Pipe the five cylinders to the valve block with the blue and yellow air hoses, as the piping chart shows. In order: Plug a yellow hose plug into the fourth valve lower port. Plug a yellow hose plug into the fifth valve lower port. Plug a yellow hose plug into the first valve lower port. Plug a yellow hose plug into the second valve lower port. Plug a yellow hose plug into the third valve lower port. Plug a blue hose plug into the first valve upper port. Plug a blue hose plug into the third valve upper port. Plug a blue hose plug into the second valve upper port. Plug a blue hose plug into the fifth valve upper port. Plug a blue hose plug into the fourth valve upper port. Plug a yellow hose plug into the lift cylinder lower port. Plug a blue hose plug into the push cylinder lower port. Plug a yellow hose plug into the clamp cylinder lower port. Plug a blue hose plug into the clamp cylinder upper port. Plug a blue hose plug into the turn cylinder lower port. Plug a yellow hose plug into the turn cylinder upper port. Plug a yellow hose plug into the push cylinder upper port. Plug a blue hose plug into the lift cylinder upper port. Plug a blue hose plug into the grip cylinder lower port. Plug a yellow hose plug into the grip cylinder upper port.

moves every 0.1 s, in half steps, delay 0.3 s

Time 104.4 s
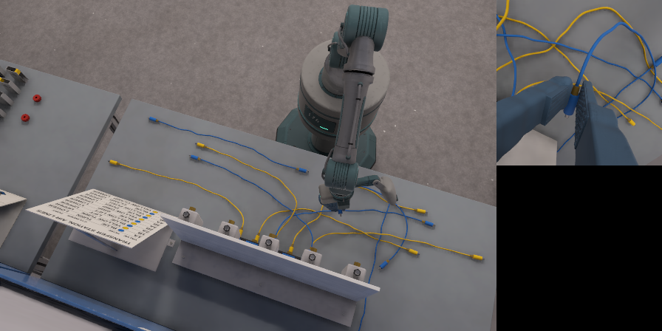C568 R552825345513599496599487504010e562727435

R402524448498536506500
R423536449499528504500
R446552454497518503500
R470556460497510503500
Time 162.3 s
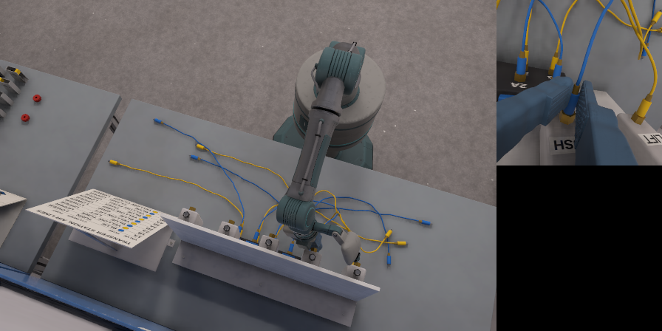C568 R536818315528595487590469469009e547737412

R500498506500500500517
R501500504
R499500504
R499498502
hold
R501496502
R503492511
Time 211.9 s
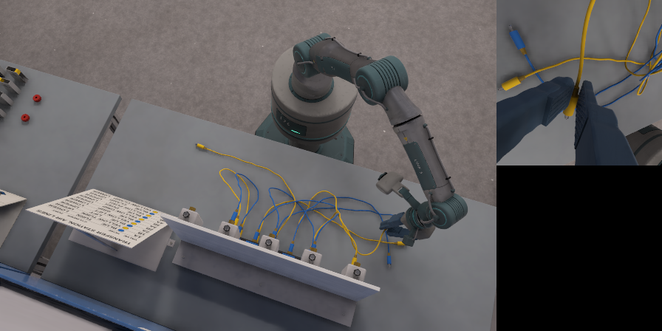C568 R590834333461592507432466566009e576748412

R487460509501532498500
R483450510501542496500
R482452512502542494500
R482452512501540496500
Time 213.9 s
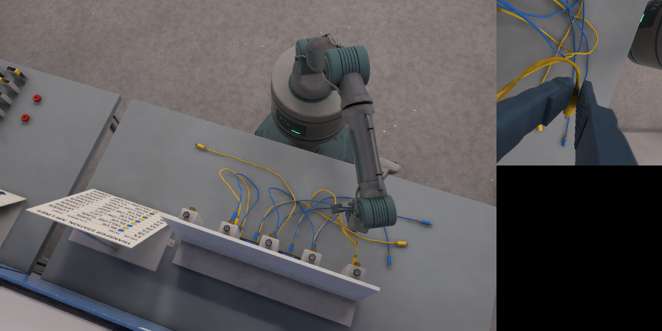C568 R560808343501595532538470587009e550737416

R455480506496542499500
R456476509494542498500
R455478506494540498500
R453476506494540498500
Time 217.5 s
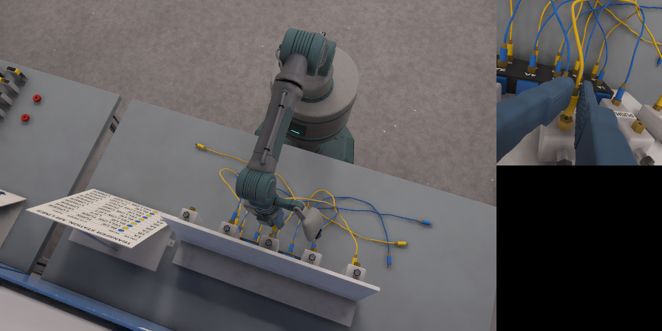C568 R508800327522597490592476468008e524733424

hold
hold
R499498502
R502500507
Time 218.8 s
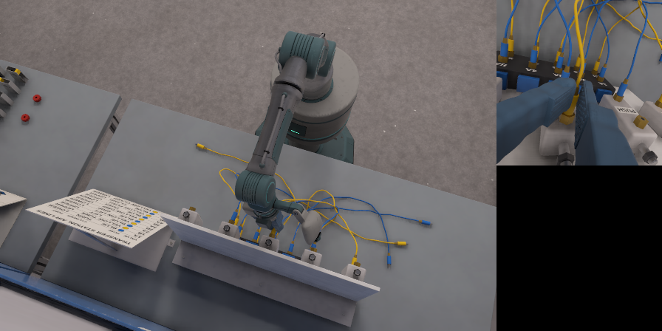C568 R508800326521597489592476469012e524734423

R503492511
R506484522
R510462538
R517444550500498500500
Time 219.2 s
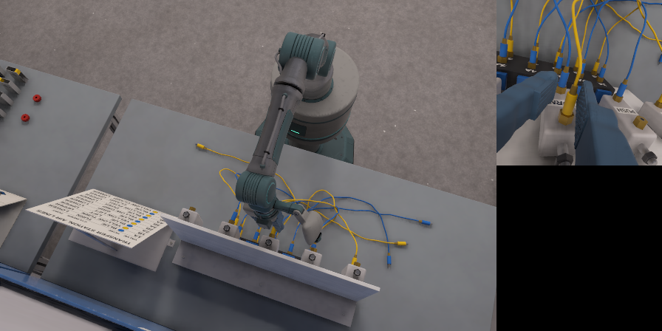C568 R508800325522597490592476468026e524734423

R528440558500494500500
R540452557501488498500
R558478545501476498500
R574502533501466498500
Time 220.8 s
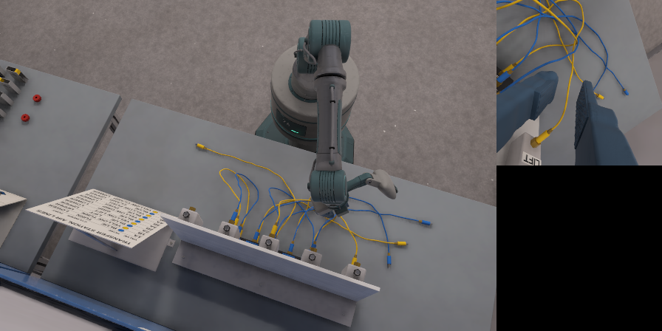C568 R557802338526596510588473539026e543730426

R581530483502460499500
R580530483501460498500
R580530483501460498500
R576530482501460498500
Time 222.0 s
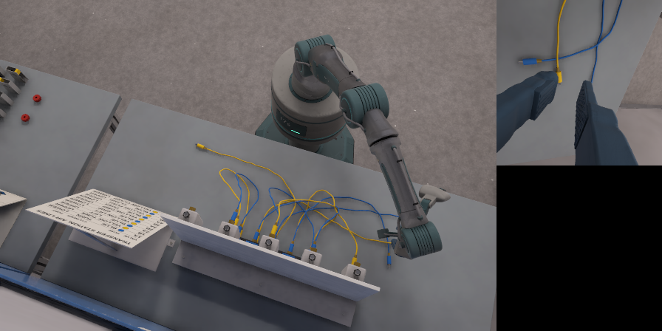C568 R601825327510594531529467590026e569764397

R512574501500480500500
R505560504500490500500
R501534502500496500500
hold
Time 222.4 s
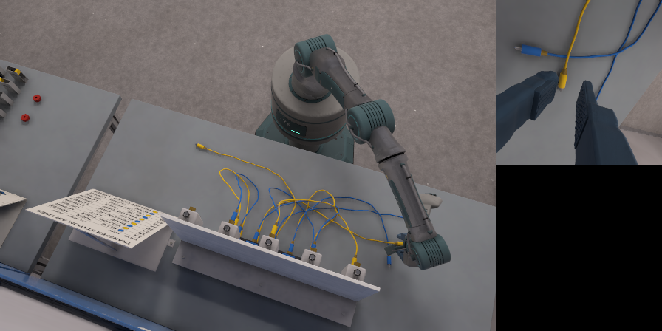C568 R605843326502594534506466594027e573774393

hold
hold
hold
R499516512500500500487
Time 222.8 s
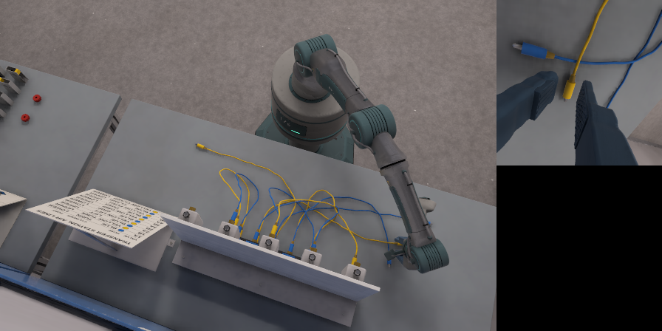C568 R605849325501594534503466594026e574776392

R499536518
R499542518
R500534508
R499526504
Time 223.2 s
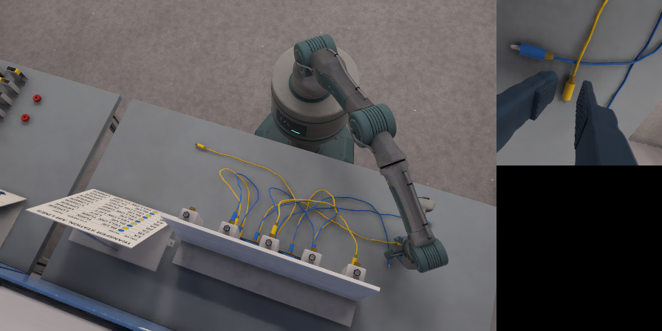C568 R605853327501594535503465594024e574774393

R500522500
R499510502
hold
hold
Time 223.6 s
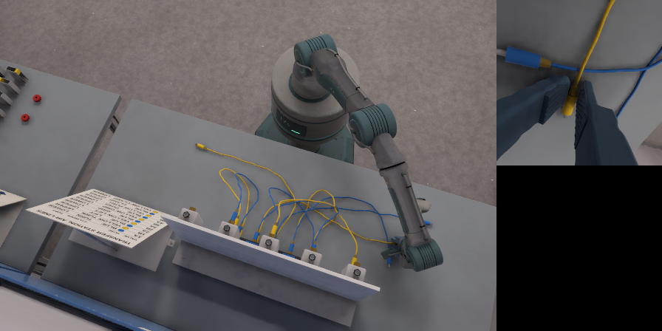C568 R605859328501594535503465594013e574775392

hold
R499504502500500500493
R499504502500500500493
R499504502498500499493
R499504502498500499495
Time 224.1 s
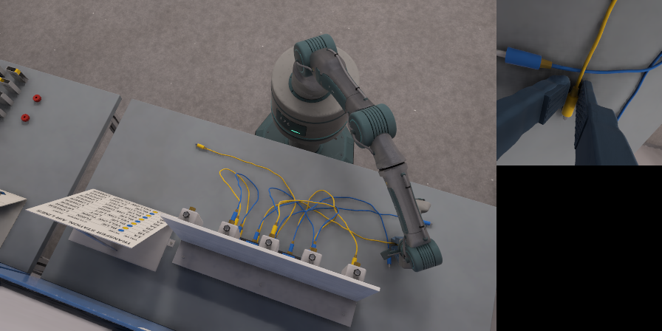C568 R605859328501594535503465594013e574776392

R499500502500498500495
R499474504500498500495
R496444505
R487416509
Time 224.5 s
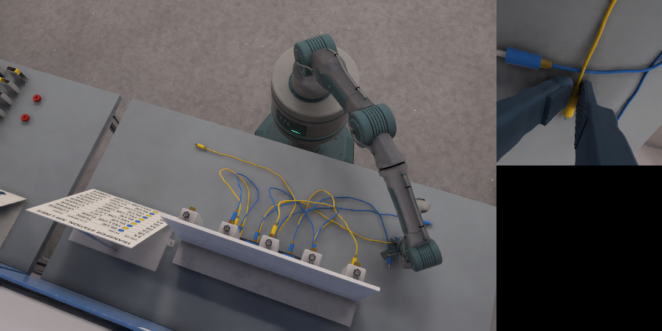C568 R605859327501594535503465594010e574776392

R478412511
R474416511
R476428512
R483454510
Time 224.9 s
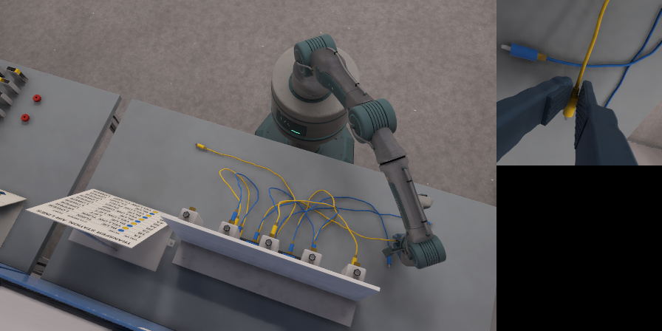C568 R603846328501594534502466594010e572769395

hold
R499496504
hold
hold
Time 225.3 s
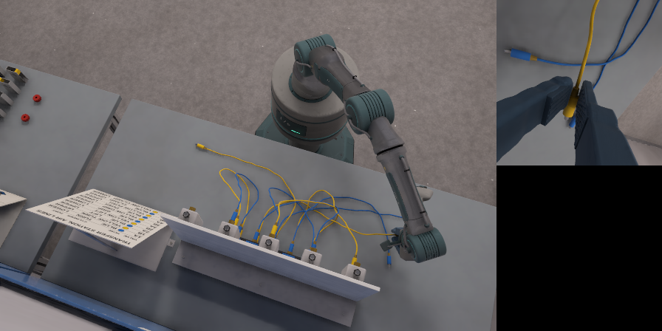C568 R600837330501594534502466594010e570764397

hold
R497474503498516499500
R495452503498530499500
R493434502496540499500
R493436502498540499500
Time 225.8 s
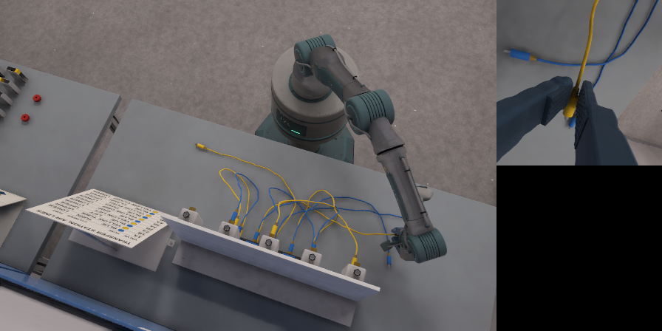C568 R600837330501594534503466594010e570763398

R491436502498540499500
R485440502498540499500
R473446501498540499500
R460454501498540501500
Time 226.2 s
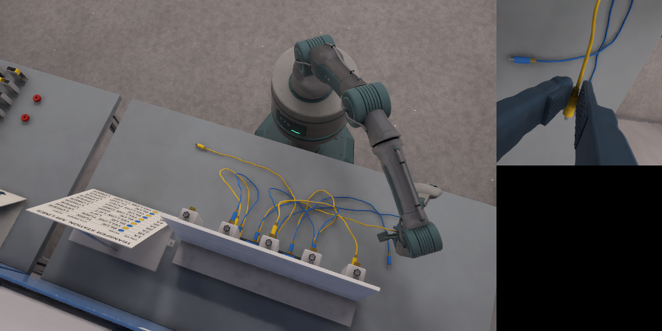C568 R599825329510594531528467590010e566756401

R450462501498540501500
R448468502498540501500
R444470501496540501500
R444468501498540501500
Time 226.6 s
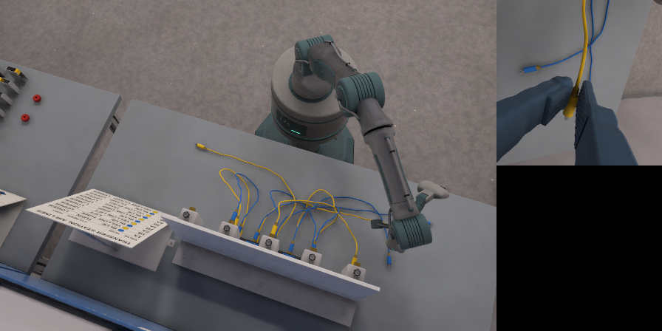C568 R593815329518595526552469579010e560748406

R446466501498542501500
R446468500498540501500
R446468501498540501500
R444468501498540501500
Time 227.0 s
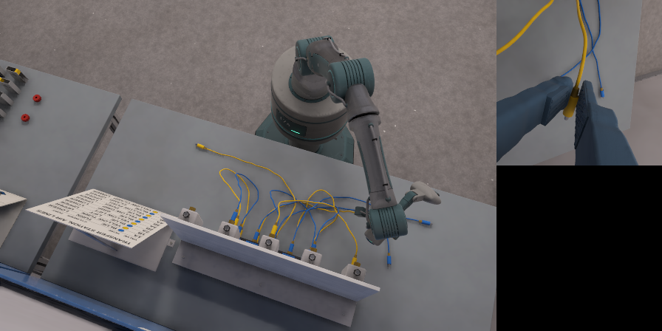C568 R582810329523595519572470562010e552741411

R443466503497540503500
R443468503497540503500
R441468502499540504500
R442468500499540502500
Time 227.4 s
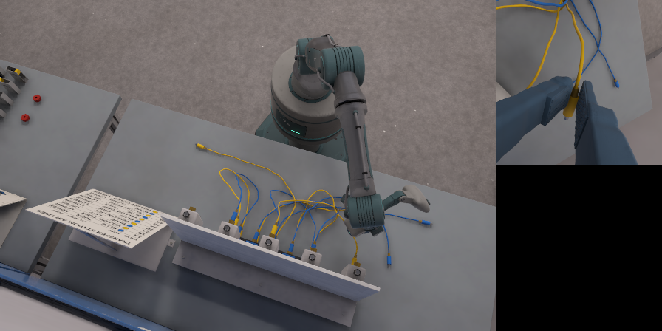C568 R571804328527596510587471540010e547736417

R444466499499540502500
R446466501497540503500
R444466501499542504500
R442468500499540504500
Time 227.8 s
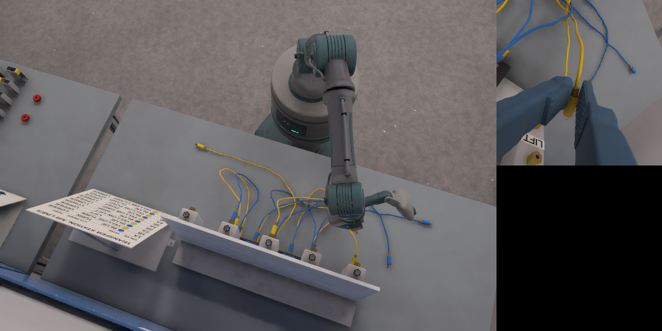C568 R560798328527596502595473514010e542732423

R443472497499540502500
R447480496499536502500
R456502488499528502500
R465528478499518502500
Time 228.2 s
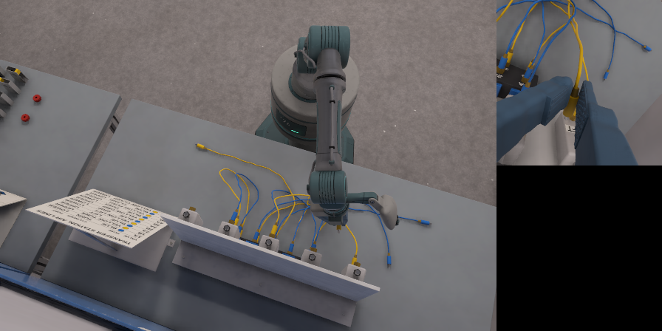C568 R548792328524597494596475487010e539729427

R475548470499510502500
R485548473
R492530485
hold
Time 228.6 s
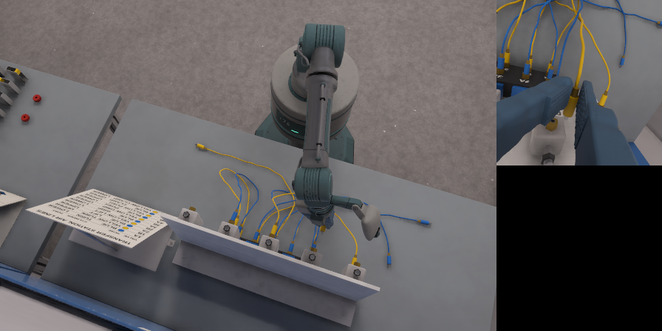C568 R540794324522597490592476470010e536731424

hold
R501496504
hold
hold
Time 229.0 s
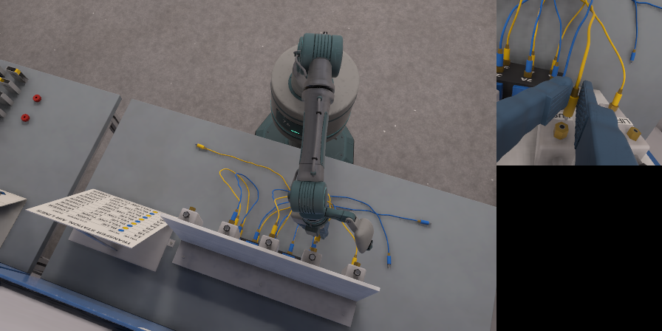C568 R538800321522597490592476469010e536732422

R493498496
R489498489
R488498484
R493498488
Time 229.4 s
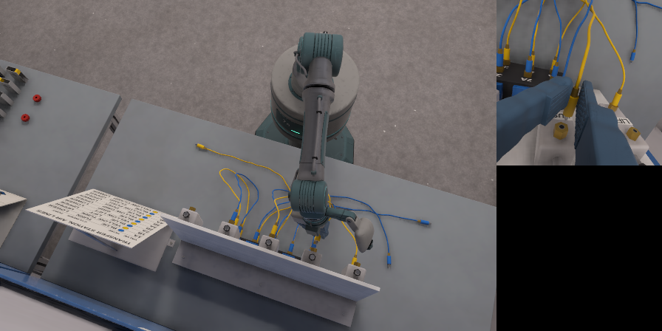C568 R539800321522597490592476469010e536733422

R495498488
R494498490
R494498486
R494498486
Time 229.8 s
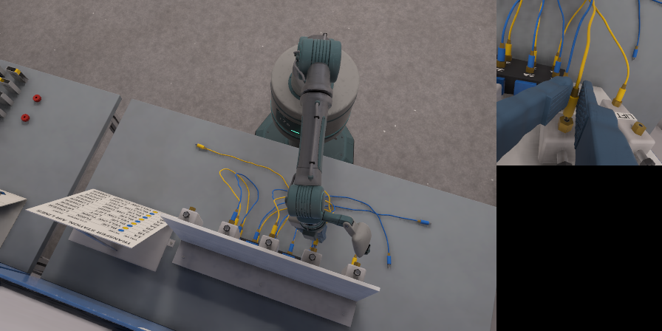C568 R537800318522597490592476469010e535735418

R494498486
R496498493
R498498501
R500498506
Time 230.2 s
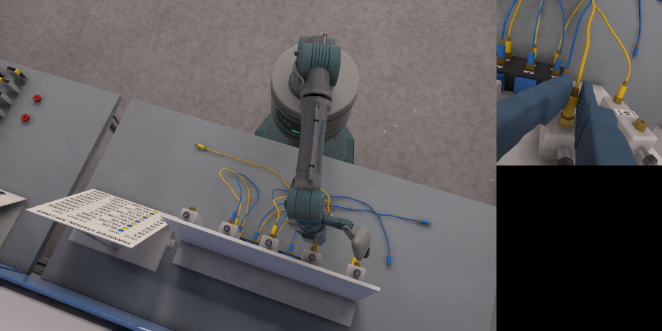C568 R536800316522597490592476469010e534737416

R500498508
hold
hold
R498498506500502500516
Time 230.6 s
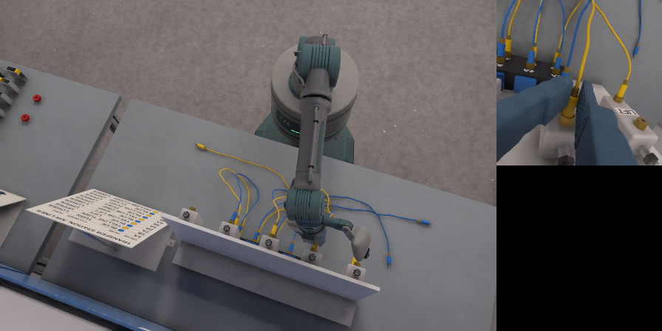C568 R536800316522597489592476469010e535736417

hold
hold
R499498504
hold
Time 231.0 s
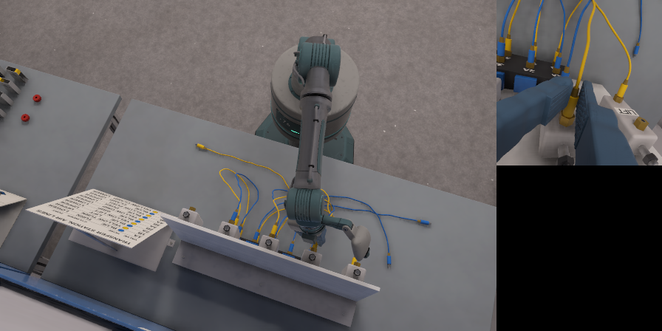C568 R536800316522597489592476469022e535736417

R501496504
R503492511
R507484521
R513464537
R518446547
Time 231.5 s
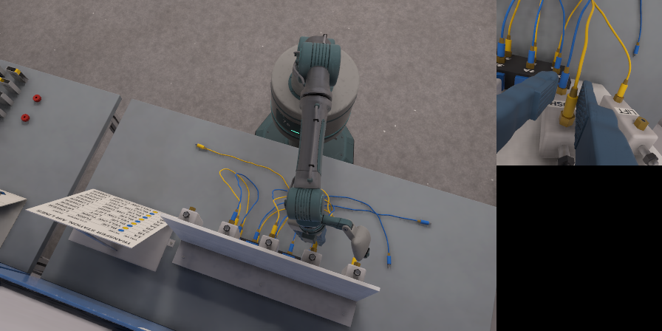C568 R536800316522597489592476468026e535736418

R530440550501498498500
R543450541
R566478518501494498500
R585502499501492498500
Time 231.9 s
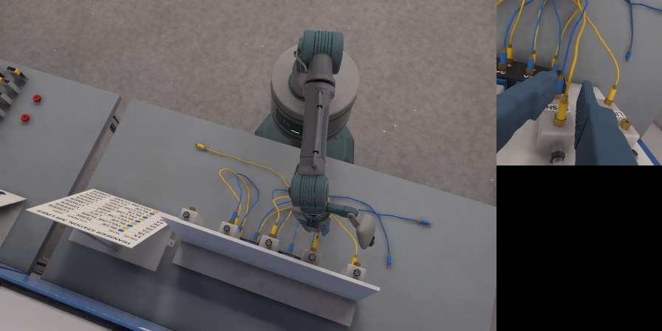C568 R540792324522597489592476469026e537730426

R597526486501492496500
R599538482502492494500
R596544483500490494500
R596548483499490496500
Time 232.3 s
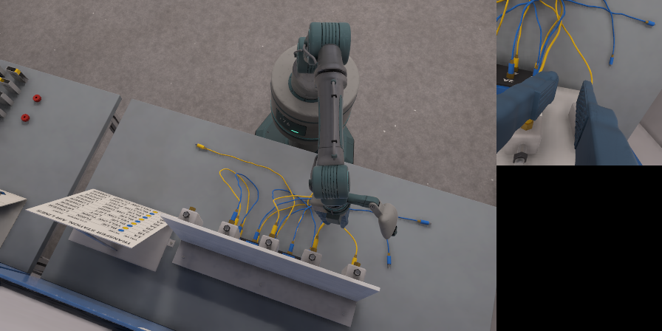C568 R556791325524597491593475473026e542730426

R594550483499490496500
R593554480499492496500
R589558479500492494500
R585562484500492494500
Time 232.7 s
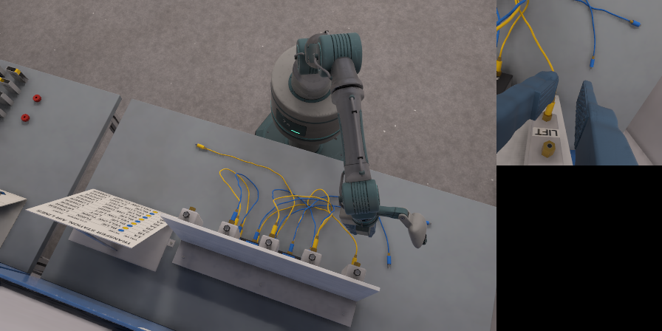C568 R575801320527596493594472479026e549734420

R570574488497492495500
R552586492497492495500
R533596495499490496500
R520602495499490496500
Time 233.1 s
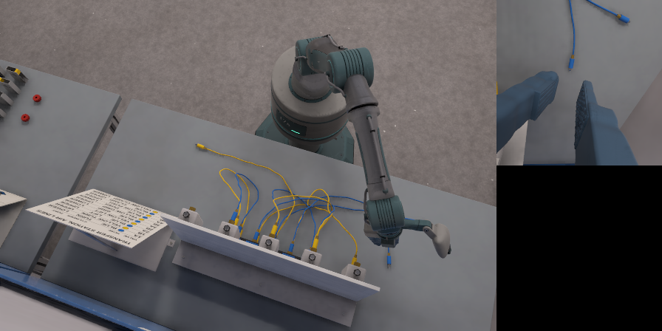C568 R592814316530595494594470484026e555740413

R511604499499492496500
R507596504499494496500
R503580505
R503560503
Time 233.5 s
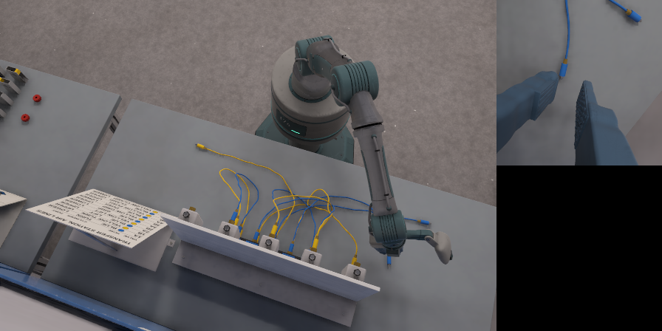C568 R597835315533594496594467490026e558747407

R501534502
R501510502500500500500
R499496502
hold
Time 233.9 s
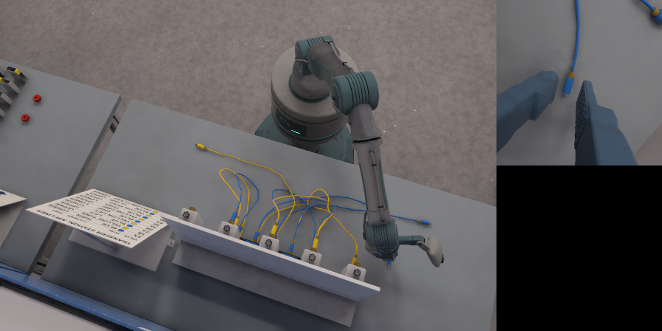C568 R598849315534594497594466492026e559751403

hold
R508518502500500500488
R516536500
R516546502
R508536502
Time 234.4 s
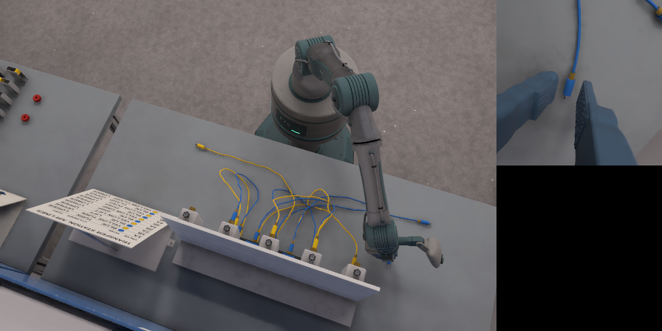C568 R598849315534594497594466492026e559752403

R501528504
R499522502
R499512502
hold
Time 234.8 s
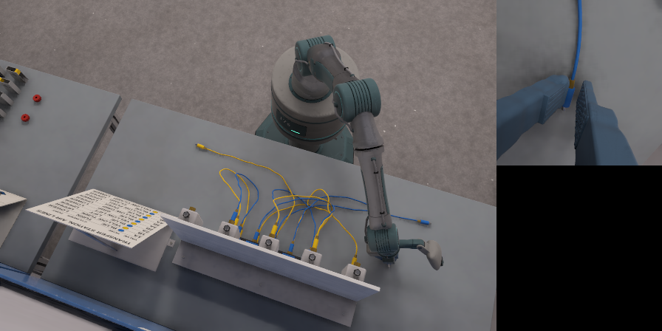C568 R600858315534594497594466492014e560755400

hold
R501504502500500500493
R501504502500500500493
R501504502500500500493
R501504502500500500489
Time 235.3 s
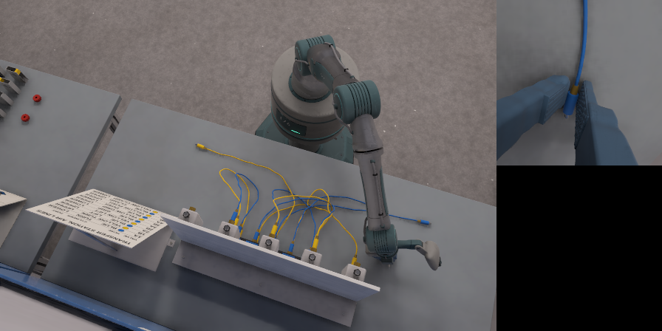C568 R600859315534594497594466492014e560756400

hold
hold
R499490502
R499464502
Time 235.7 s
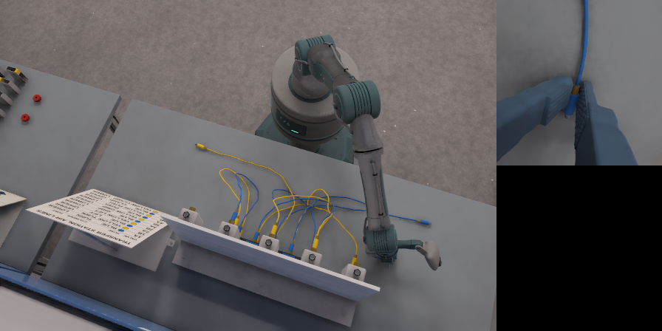C568 R600859315534594497594466492010e561756400

R501434502
R501412502
R501412502
R497418503
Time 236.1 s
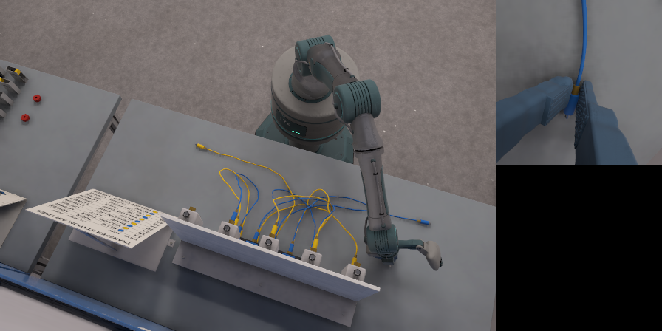C568 R600854314534594497594466492010e560753402

R497440503
R497468503
hold
hold
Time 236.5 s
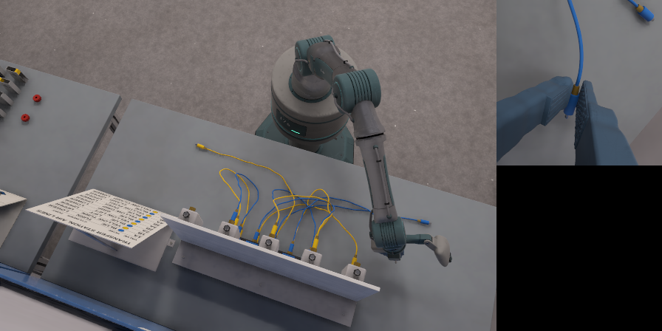C568 R600838315534594497594466492010e559748406

hold
R499460504499504502500
R496422505499508504500
R488392507498512506500
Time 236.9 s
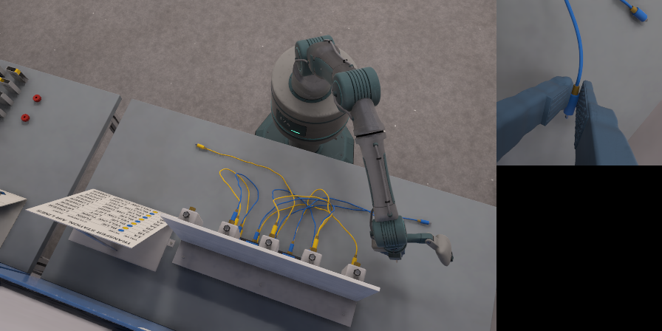C568 R600838315534594497594466492010e559749406

R475392508498512506500
R455394504498514506500
R436400505500514506500
R420408511500514506500
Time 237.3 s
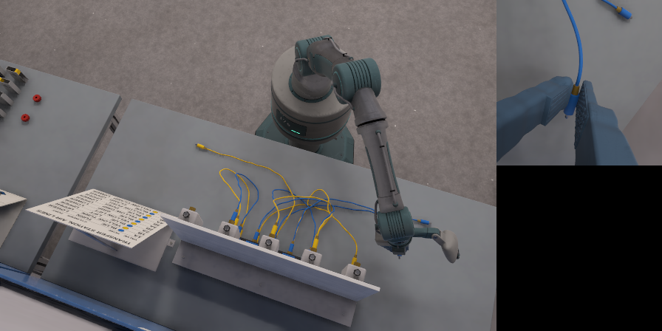C568 R598820315531595494594469485010e558743411

R413412513500514506500
R411414513500514506500
R415424506500512506500
R429460493501510504500
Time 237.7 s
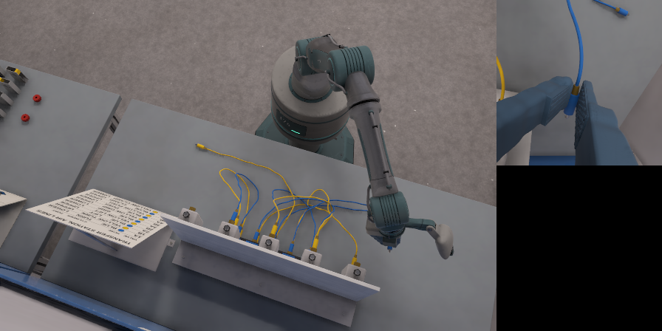C568 R583802316526596491593472476010e553737417

R447500481501506504500
R466536472501504502500
R483548472
R492534483
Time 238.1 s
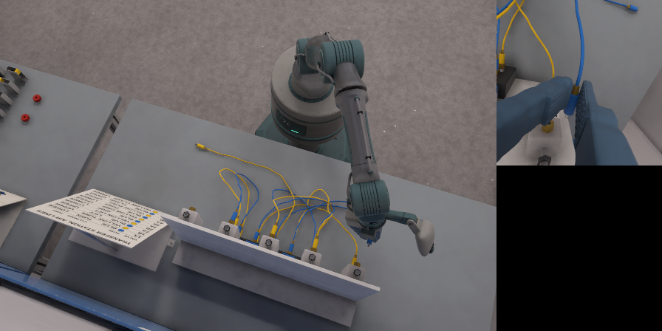C568 R569793315523597489592475469010e548736417

hold
hold
hold
hold
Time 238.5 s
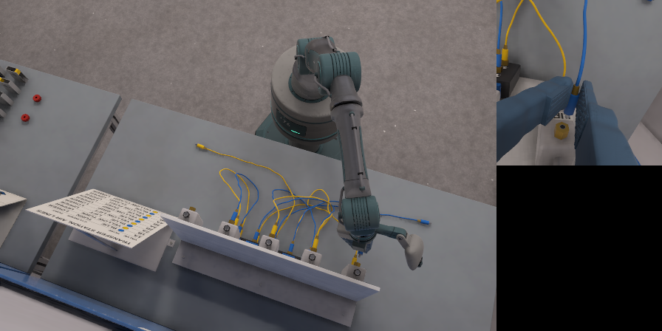C568 R567800311522597490592476468010e547740413

R499498502
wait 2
R493498494
R490500485
R489500480
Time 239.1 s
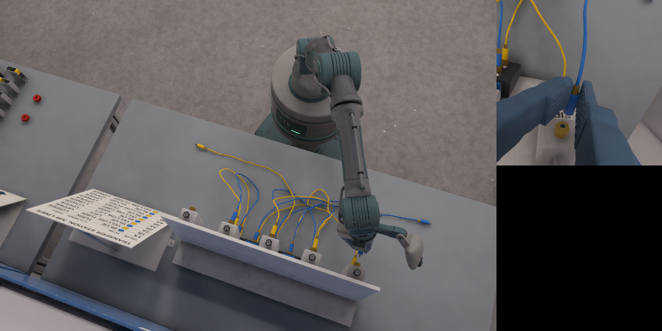C568 R567800311522597490592476469010e547740413

R494498486
R494496490
R493498490
R492498485
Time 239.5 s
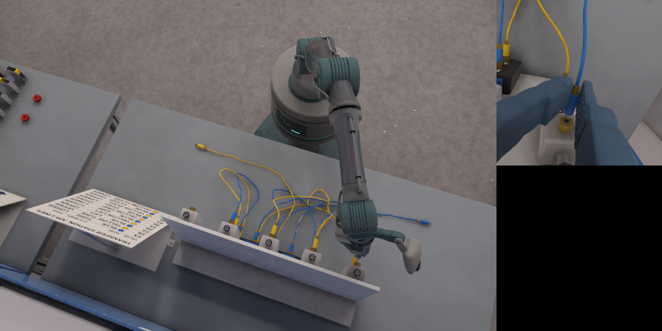C568 R565800308522597490592476469010e546743409

R492498483
hold
hold
R496498499
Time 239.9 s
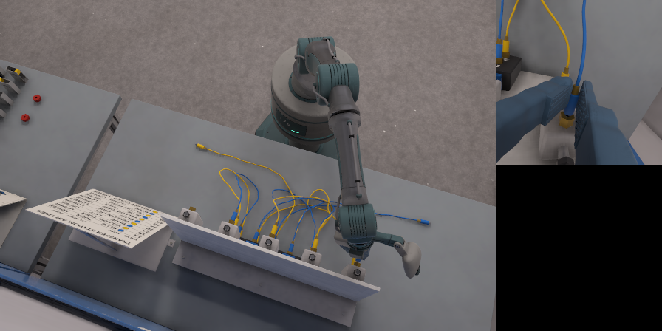C568 R565800306522597490592476469010e546746406

R498498506
R498498508
hold
hold
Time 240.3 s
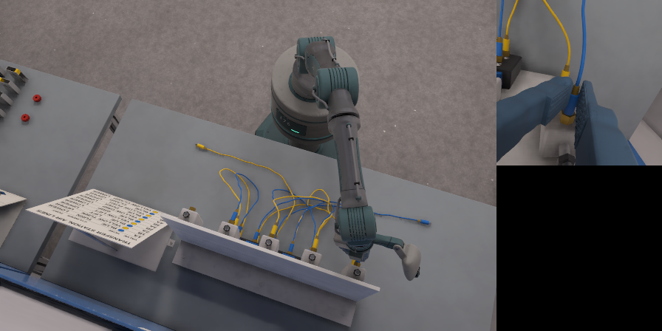C568 R564800305522597490592476469010e546746406

R498498506500500500516
R497498503
hold
hold
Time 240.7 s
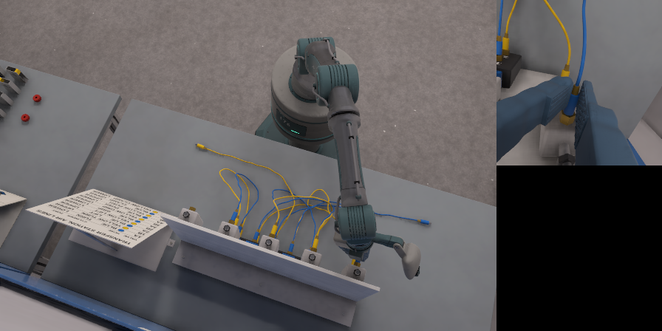C568 R564800305522597489592476469010e546745407

hold
R501496504
R503492511
R507484521
